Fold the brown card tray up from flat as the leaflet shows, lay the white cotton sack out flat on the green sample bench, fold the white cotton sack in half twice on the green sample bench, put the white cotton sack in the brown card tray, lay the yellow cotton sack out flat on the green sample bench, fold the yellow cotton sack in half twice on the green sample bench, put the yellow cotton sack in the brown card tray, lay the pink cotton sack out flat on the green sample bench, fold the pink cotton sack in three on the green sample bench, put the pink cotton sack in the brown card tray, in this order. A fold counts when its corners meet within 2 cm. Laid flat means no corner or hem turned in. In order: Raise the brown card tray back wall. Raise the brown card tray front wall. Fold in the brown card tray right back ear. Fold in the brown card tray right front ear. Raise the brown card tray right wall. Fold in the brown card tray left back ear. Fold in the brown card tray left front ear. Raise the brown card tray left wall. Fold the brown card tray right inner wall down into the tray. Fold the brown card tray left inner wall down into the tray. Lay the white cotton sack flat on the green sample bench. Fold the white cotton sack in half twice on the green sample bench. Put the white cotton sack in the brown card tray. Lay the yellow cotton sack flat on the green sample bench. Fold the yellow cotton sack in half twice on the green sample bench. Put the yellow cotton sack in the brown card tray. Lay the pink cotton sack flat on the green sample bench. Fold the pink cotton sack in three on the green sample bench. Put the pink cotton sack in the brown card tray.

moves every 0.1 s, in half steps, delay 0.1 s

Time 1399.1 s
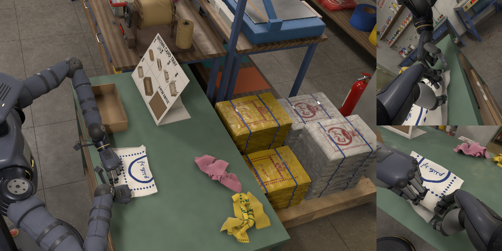C545 R460850483470592526585513551019t515530624i524564625m506563625r490540566l478539560e452790378 L452849504520595477451531581020t515471625i524436626m506436625r490460566l479461559e398774597

R527504495m500502501
R526506494
R525508492
R524510490m501505502 Lt500505500
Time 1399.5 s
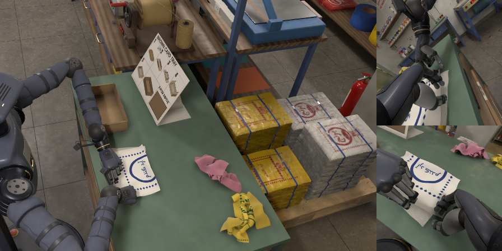C545 R465850482470592526585513551018t515530624i524564625m506561624r490540566l478539560e451789378 L452849504520595477451531581020t515471625i524436626m506436625r490460566l479461559e398774598

R524510490
R526510489m501508503
R525512487m500509504
R523512488m500510505 Lt500504501
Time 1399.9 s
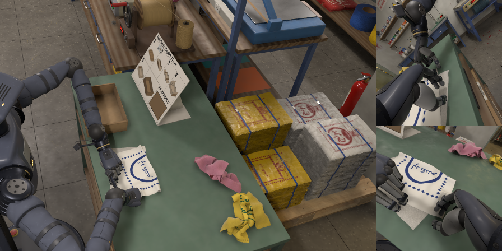C545 R470850481471592526585513551017t515530624i524564625m507560623r490540566l478539560e451788377 L452849504520595477451531581021t515472624i524436626m506436625r490460566l479461559e398774598

R518512491m500511505
R512512492m500512505 Lt500503501
R506512495m499513506
Rm499514506 Lt501503501
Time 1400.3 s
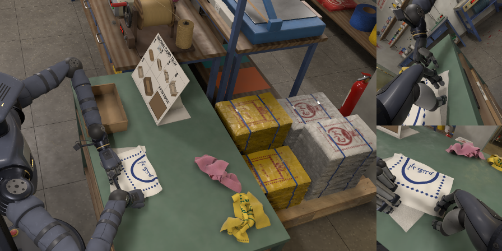C545 R474850479471592526585512551017t515530624i524564625m507560623r490540566l478539560e451788376 L452849504520595477451531581021t515472624i524436626m506436625r490460566l479461559e398774598

Rm499515506
Rm500516506 Lt501503501
Rm500517506 Lt501502501
Rm500517507
Rm500518507
R503512496t500495500i500505500m500523506 L502500499t501506501i500496500m500496500
R501494497t500487500i500513500m499534504 L503484501t501516500i500488500m500488500
R502476499t500486500i500514500m499539502 L500464504499496503500t501521499i500486499m500486500
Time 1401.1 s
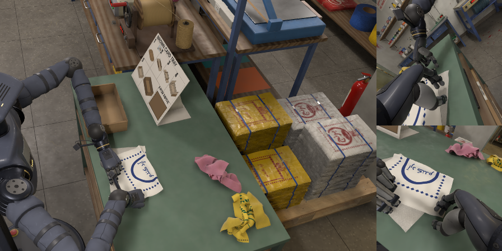C545 R474850479471592526585512551020t515529624i524565625m506562624r490540566l478539560e450788376 L452849504520595477451531581022t515472625i524435626m506435625r490460566l479461559e398774598

R497466504496498500500m499531498 L494456519499484507500t500512499
R492460511492496497500m500506498 L485458532502472513500t499502499i500495500e466470522
R487468514489494497500m501485499 L478470545504460516500t499497500e459488525
R488480515488492495500m501480500 L475482553503454519500t500497500e454500528
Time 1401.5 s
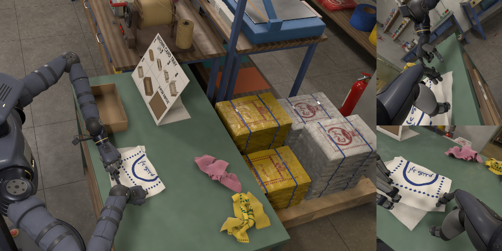C545 R474843479471593523585514551059t515515624i524579625m505600626r490540566l478539560e451785377 L451841508518596479440527575053t515489624i524421625m506421625r490460566l479461559e394767600

R489486514488494495500m501485499 L474490556504452521500t500498500
R490488512487494497500 L476488555504452521500
R490486512487494497500 L476490555504452521500
R488486513488494495500 L476490555504452521500
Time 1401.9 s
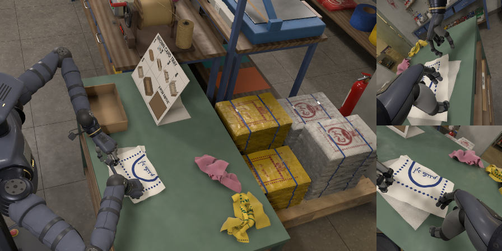C545 R472840482473595514583515554050t515515624i524579625m506581625r490540566l478539560e455784382 L446838519511598486417517553051t515486624i524420626m506421625r490460566l479461559e384767606

R487486514488494495500 L476488555505450522500e476480510
R488488513487494496500 L477488557505450522500e480474506
R488488513487492496500 L477490557505452522500e479476506
R488488513488492495500 L477490557504452521500e479480504
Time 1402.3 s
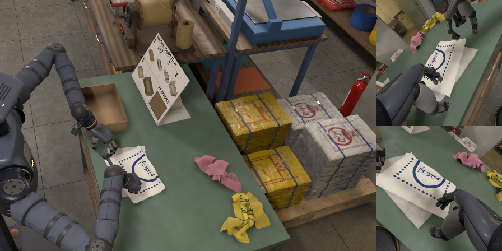C545 R469837484476597503581518556050t515515624i524579625m507580625r490540566l478539560e459782388 L439835533498600490401499514050t515486624i524420626m506421625r490460566l479461559e378764609

R488488513488494495500 L475490557504452521500
R488486513488494495500 L476488555504454521500
R490490512489496497500 L482490545505462518500
R493494508493496499500 L489494531505472513500
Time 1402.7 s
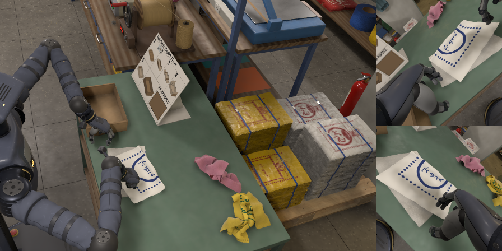C545 R467834487480598493579520558050t515515624i524579625m507580625r490540566l478539560e463779394 L434833545486599490404485478050t515486624i524420626m506421625r490460566l479461559e372761610

R497498504497498499500 L495498516502486508500
hold
hold
hold
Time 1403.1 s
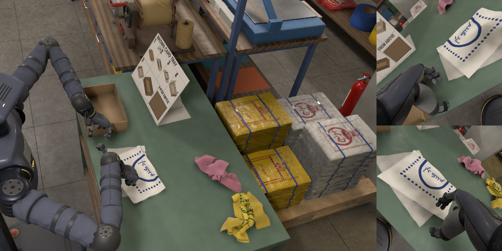C545 R466833488481598489578521559050t515515624i524579625m507580625r490540566l478539560e464779397 L432832549482598489408479466050t515486624i524420626m506421625r490460566l479461559e371759610

R494510501502508495500t500499500 L509510495502504495500t500499500i500501500
R485522501503518489500t501506500i500497500m500497500r500500499l501500499e503510505 L521522492503508489500t500494500i499503500m500503500r500500499l500500499
R478534500507528483500t500501500i500499500m500499500r500500499l501500500e505516518 L532534488507510483500t500499500i500501500m501500500r500499500l501500500
R473542500510536479500t501508499i499496499m500496499r500500499l500500499 L542542485509514478500m501500500r500500501
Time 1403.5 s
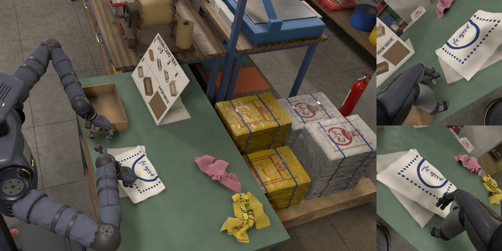C545 R464836488486599493584516552046t515517624i524578625m507578625r490540566l479539559e464780398 L435835548487599492406485469046t515483624i524422626m506422625r490460566l478461559e373760610

R470548502509538478500t500498500i500501500m500501500r500500501l500500501 L543548483508516476500m500499500r500500501l500500501
R472546503510534479500 L537548485507514478500e533534490
R481542503506522486500m500502501 L525544492503508485500e526530489
R491540500503512492500 L513540495503504492500
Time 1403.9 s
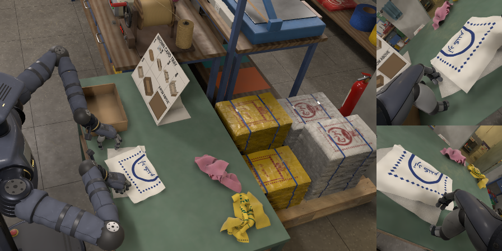C545 R458846489500600502596499529047t515517624i524578625m507578625r490540567l479539560e466788405 L444845546502600498402501478048t515485624i524422626m506421625r490460567l479461560e381767608

R496532500 L504532498
R499522498r500500499 L500522500
R499516498 L500512500
hold
